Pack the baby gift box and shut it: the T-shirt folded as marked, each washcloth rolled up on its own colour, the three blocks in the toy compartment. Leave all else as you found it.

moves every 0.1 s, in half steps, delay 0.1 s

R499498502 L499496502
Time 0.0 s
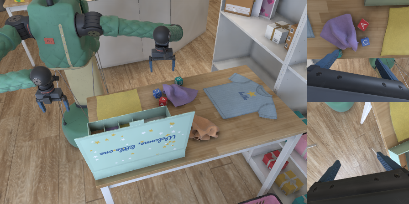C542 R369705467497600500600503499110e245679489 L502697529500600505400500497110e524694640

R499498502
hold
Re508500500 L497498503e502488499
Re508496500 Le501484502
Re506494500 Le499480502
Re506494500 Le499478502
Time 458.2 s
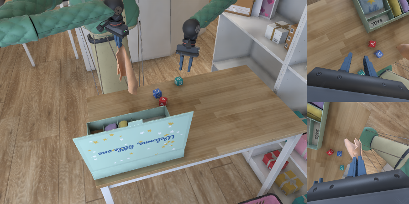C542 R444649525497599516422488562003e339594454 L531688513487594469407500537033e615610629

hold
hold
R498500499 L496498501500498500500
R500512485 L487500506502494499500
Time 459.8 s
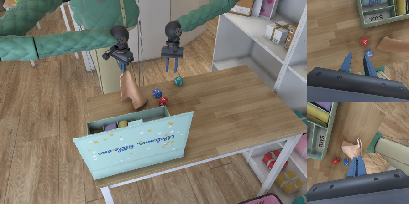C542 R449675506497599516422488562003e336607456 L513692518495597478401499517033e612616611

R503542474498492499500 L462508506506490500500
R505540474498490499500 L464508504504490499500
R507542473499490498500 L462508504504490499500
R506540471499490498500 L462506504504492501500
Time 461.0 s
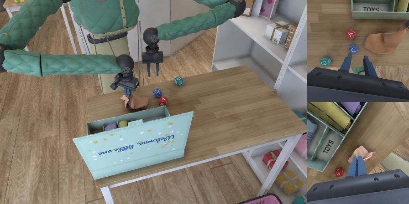C542 R453702486498599512409493541003e338618457 L488699521500599487400499495033e601629584

R503530474496472495500 L455506504504492501500
R502528477496474495500 L456508506504492501500
R504528476496472495500 L454510505504490499500e471522456
R504528476496472495500 L455512502504490499500e467520455
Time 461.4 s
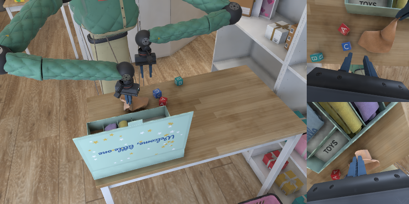C542 R454710479500599510402498519003e338621457 L477702521501600491401500486033e593636572

R506526476496472495500 L454510500504490501500e466524460
R506524478496472495500 L454512500504490501500e464526462
R505522482497474497500 L458510499502492499500
R503512489498484499500 L471504500
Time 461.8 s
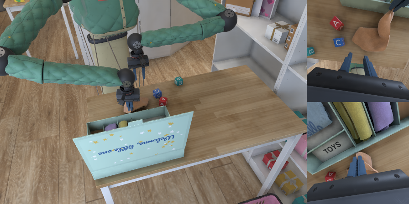C542 R455715474501600508400501501003e339622457 L469704521501600494402500480033e587640565

R501502498498494499500 L490500501500498500500
hold
hold
hold
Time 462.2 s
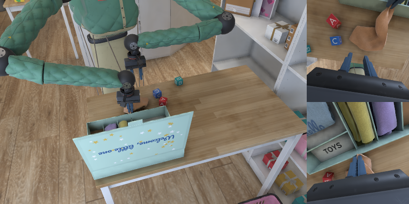C542 R455716472502600507400502496003e340622457 L466705521502600494402500479033e584642562

L501498502
L503498503
hold
L503498503
hold
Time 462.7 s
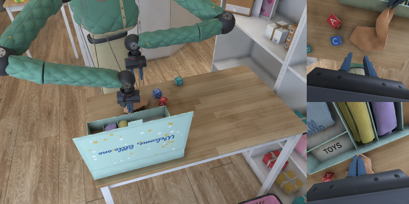C542 R455716472502600507400502496003e340622457 L467705521501600494402500479033e584642562

hold
hold
R500492494 L488502495
R501484487 L475508486500498500500
R501482483 L470510483
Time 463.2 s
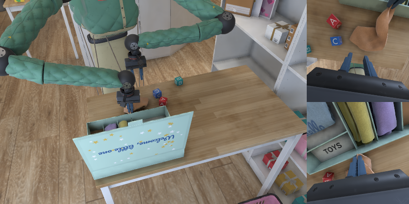C542 R455716472502600507400502496003e340622457 L466705520501600494402500479033e583643562

R501484483e509490495 L469508486500498500500
R501486483 L469508486
R503486482 L469508486500498500500e474510474
R503488482 L470508488e475508476
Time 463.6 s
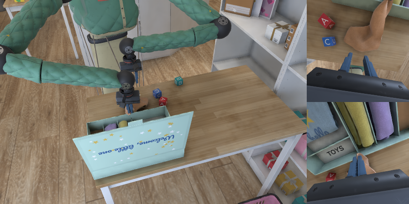C542 R455713468502600507400502496003e339619456 L459708516502600494403500477033e577646556

R503490482 L470508488498498501500e475510478
R503494482 L471508487498496501500e476512480
R503494481 L471506485
R502494479 L473508485500498500500
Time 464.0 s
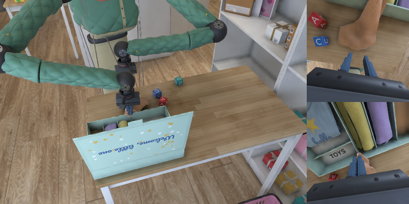C542 R456712463502600507400502496003e340618456 L453710513502600494403500475033e571648550

R502496479 L471508485
R504498478 L471508485500498500500
R504498478 L469506486
R504496478 L473506487500496500500
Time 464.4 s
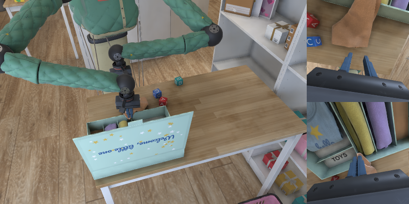C542 R456711457502600507400502497003e340618456 L445712508502600494404500473033e563652545

R504494478 L474506489
R503496487 L484502494
R501496498
L501496502
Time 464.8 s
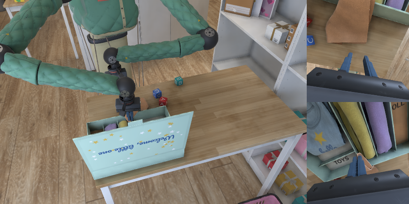C542 R457711453502600508400502497003e340618456 L441714506502600495404501472033e560653542

hold
hold
hold
R502498501
R505498503
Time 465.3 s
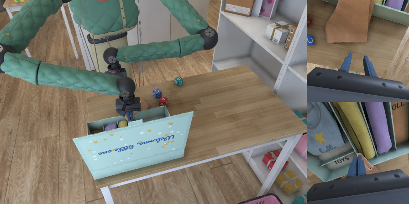C542 R457711453502600507400502497003e340618456 L441714506502600494404500472033e560653542

hold
hold
hold
hold
L498518471499496498500e489498491
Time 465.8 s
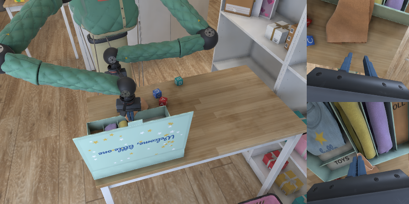C542 R457711453502600507400502497003e341618456 L441714506502600494404500472033e560653542

L498538442500490494500e472504481
L500546434502488491500e465510479
L501542444500488492503e468514482
L501538458500488494500e471512485
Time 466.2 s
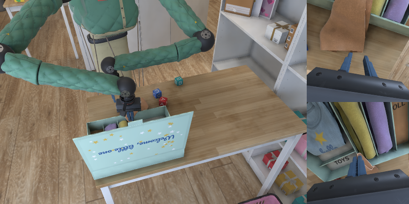C542 R457711453502600507400502496003e341618456 L440722495507600496406505466033e555654539

L501534473500488494500
L502532485499492496495
L502530493
L501528498
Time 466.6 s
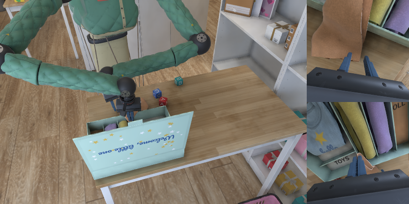C542 R457711453502600507400502496003e341618456 L441730489511599497409508459036e550657537

L500526500
L501524502
L501520502
hold
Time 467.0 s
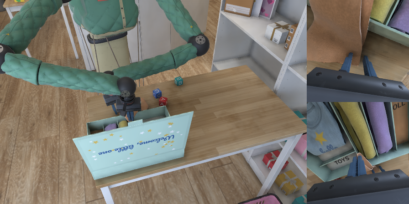C542 R457711453502600507400502497003e341618456 L441736488511599496409508459031e548660538

hold
L501498504
hold
L501500504500500500491
L505500505
L508500506500500500482
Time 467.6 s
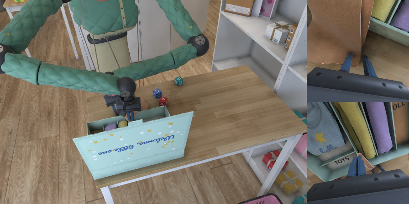C542 R457711453502600507400502497003e341618456 L441737488511599496409508459031e548661539

L510502506
L512502505500500500493
L512502507
L510504507
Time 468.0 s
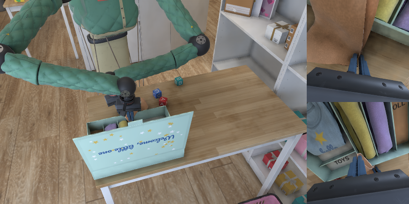C542 R457711453502600507400502497003e341618456 L442737489511599496409508459007e550661540

L508504506
hold
hold
hold
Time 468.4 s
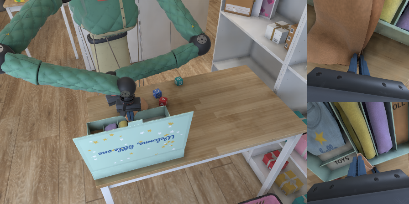C542 R457711453502600507400502497003e341618456 L443737489511599496409508459007e551661540

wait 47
L498502501500500500510e494496493
L491502498500500500527
L487502497
L486502496
L486502496
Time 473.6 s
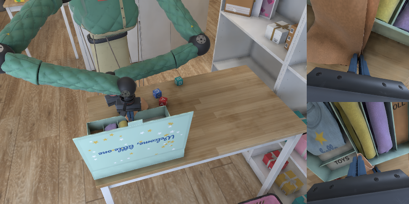C542 R457711453502600507400502496003e341618456 L442737489511599496409509459006e549660539

L485504498
L487504499
L489500499
L487500497
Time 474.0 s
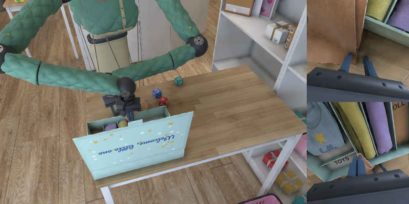C542 R457711453502600507400502497003e341618456 L439737487511599497409509459034e546661537

L487502497
L487502497
L487500497
hold
